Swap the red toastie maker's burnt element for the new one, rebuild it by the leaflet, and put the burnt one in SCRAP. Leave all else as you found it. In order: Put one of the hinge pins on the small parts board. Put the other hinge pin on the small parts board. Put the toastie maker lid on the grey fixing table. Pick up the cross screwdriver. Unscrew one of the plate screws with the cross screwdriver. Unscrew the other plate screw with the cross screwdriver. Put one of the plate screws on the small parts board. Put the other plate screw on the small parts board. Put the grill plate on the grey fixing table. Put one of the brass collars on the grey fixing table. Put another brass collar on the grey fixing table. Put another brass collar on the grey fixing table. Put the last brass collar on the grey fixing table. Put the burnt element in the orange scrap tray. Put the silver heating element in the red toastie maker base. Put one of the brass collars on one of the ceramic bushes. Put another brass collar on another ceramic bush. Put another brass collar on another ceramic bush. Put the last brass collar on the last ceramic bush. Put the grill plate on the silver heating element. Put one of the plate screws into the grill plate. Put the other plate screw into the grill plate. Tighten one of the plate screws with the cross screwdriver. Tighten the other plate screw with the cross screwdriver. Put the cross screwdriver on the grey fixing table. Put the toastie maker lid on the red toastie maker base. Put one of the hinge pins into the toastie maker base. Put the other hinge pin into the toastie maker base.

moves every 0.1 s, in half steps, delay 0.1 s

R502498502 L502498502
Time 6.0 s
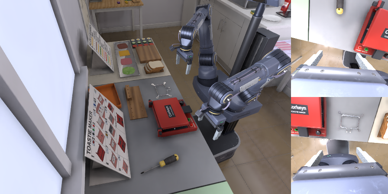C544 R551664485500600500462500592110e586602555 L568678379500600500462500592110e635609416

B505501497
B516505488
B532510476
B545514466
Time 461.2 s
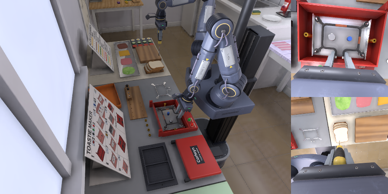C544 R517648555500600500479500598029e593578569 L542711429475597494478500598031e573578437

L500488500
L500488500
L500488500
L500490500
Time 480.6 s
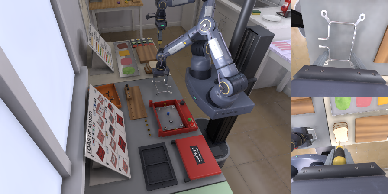C544 R517648555500600500479500598029e593578569 L518708502500600500402500480077e578600490

L503458478
L502450470
L504450460
L507460447
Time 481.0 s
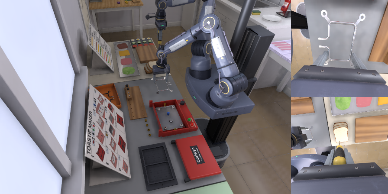C544 R517648555500600500479500598029e593578569 L518699496500600500402500480077e580593485

L511474439
L511488435
L511496433
L512498431e498482473
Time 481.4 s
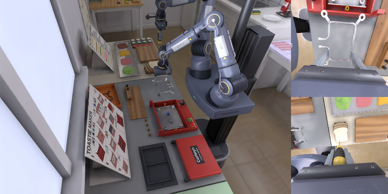C544 R517648555500600500479500598029e593578569 L520696483500600500402500480077e581588478

L512498431e497484475
L513498433500498500500
L514498431
L513498433
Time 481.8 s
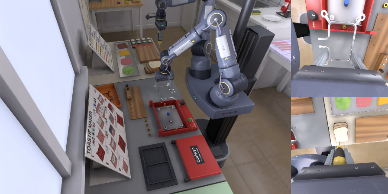C544 R517648555500600500479500598029e593578569 L522696470500600500402500479077e580584472

L514500431
L514500431
L514500431
L514498431
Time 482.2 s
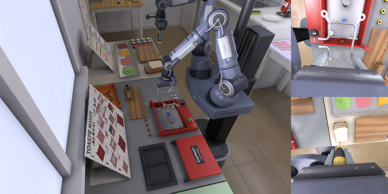C544 R517648555500600500479500598029e593578569 L524696456500600500402500479077e578581464

L513498433
L512498431
L512502431
L509514435
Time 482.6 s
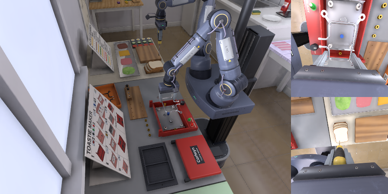C544 R517648555500600500479500598029e593578569 L526696442500600500402500479077e577579456

L507528447
L505540466
L504544484
L503536496
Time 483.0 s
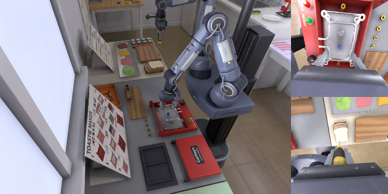C544 R517648555500600500479500598029e593578569 L527704435500600500402500479077e569581452

L502522500
L502510500500498500500
hold
hold
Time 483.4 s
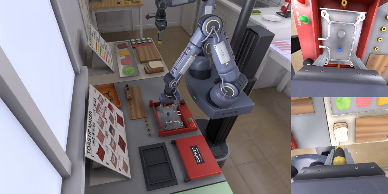C544 R517648555500600500479500598029e593578569 L527707435501600500402501478077e566583452

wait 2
L502500498500502500500
L504500499
L504502499
L504504499
L502504498
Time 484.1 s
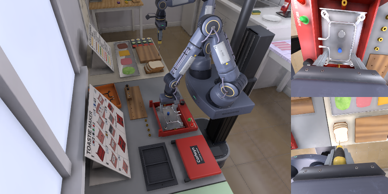C544 R517648555500600500479500598029e593578569 L527708435501600500402501479077e566583451

L502502498
L500502500
L502502500
L502502500
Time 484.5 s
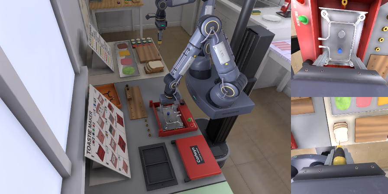C544 R517648555500600500479500598029e593578569 L527709435501600500402501479077e565584451

L502502498
L502504498
L502504498
L502504498
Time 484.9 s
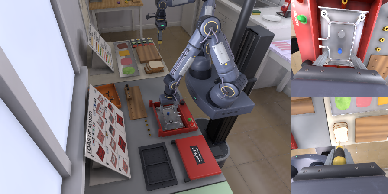C544 R517648555500600500479500598029e593578569 L527710435501600500402501479077e565584451

L502502498
L502502500
L502502500
L502502500
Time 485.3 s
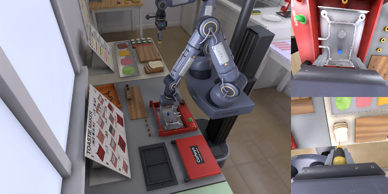C544 R517648555500600500479500598029e593578569 L527711435501600500402501479077e564585451

L502502498
L502504498
hold
hold
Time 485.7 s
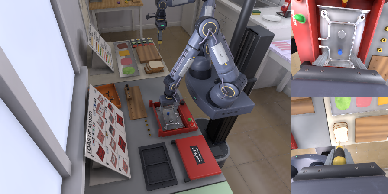C544 R517648555500600500479500598029e593578569 L527711435501600500402500479077e563585451

L502498498
hold
hold
hold
hold
hold
L502500500
hold
L502502498
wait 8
L502502498500500500514
L502502498500500500511
L502500498
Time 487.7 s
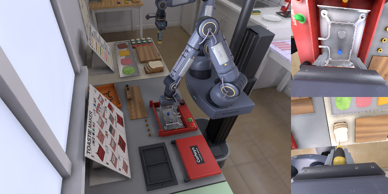C544 R517648555500600500479500598029e593578569 L528711435501600500402501479077e563585451

hold
hold
hold
L502498500
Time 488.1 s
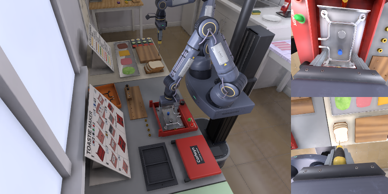C544 R517648555500600500479500598029e593578569 L528711435501600500402501479088e563585451

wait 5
L502500498
hold
hold
L502496498
L502490498
L502480498
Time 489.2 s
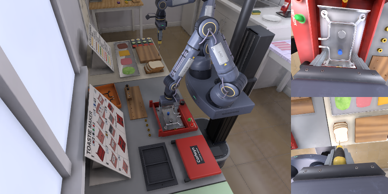C544 R517648555500600500479500598029e593578569 L528711435501600500402501479088e564585451

L504472499
L504468499
L504468499
L502476498
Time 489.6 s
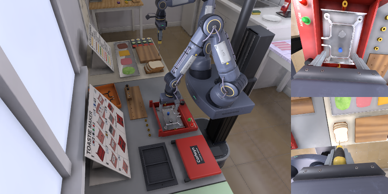C544 R517648555500600500479500598029e593578569 L528705435501600500402501479088e569582452

L500486498
L500494500
hold
hold
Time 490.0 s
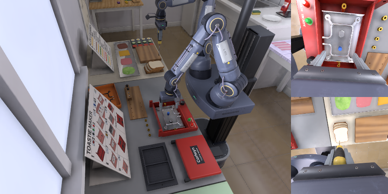C544 R517648555500600500479500598029e593578569 L528703435501600500402501479088e570581452

hold
L502492498500500500460
L498484498500500500460
L492470497500500500460
L484462496
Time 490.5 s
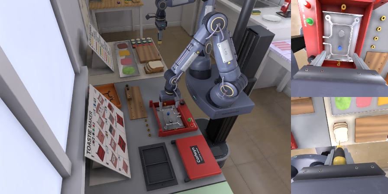C544 R517648555500600500479500598029e593578569 L527700434501600500402501479074e572580452

L465462487500500502460
L448474479500500502464
L439486473
L437492475
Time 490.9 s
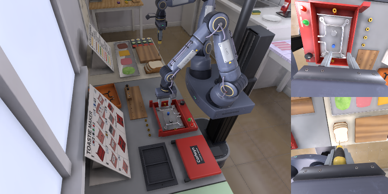C544 R517648555500600500479500598029e593578569 L517694431500600500402500479048e570581451

L439498477
L441502476
L441504474
L439506473
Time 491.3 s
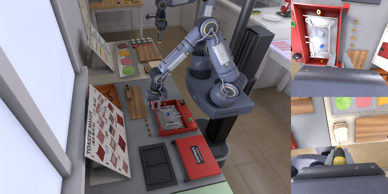C544 R517648555500600500479500598029e593578569 L504694426500600499402500479024e561586449

L443516476502500500500
L450528479
L466546483
L483558492
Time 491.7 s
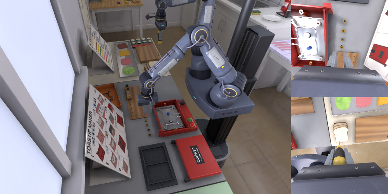C544 R517648555500600500479500598029e593578569 L494700422501600500402501479024e551594446

L497558495
L500552498
L502536498
L502522500
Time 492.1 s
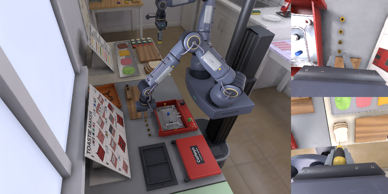C544 R517648555500600500479500598029e593578569 L493711422501600500402501479024e546599445

L502508500
hold
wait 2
L502502498
L502504500
